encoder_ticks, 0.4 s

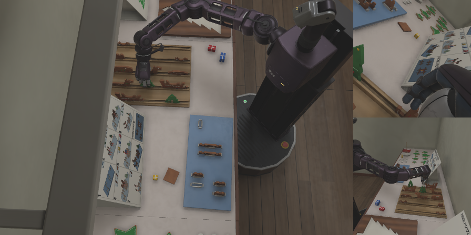R joints 70 70 -76 74 116 -60 -59, 508 -377 119, 1 0 -100, 63 78 1, 19, tips 12 23 105, 20 55 106, 5 55 105, -8 34 55, -17 33 50. Torso joints 659. Base. Camera 843 269 1485, -23 -29 -93, -80 60 0
2844,2848,1178,2888,3370,1370,1382,19,12,23,105,20,55,106,5,55,105,-8,34,55,-17,33,50,659,0,0,2048

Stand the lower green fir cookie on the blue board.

2822,2830,1194,2789,3404,1331,1290,19,12,23,105,20,55,106,5,55,105,-8,34,55,-17,33,50,659,0,0,2048
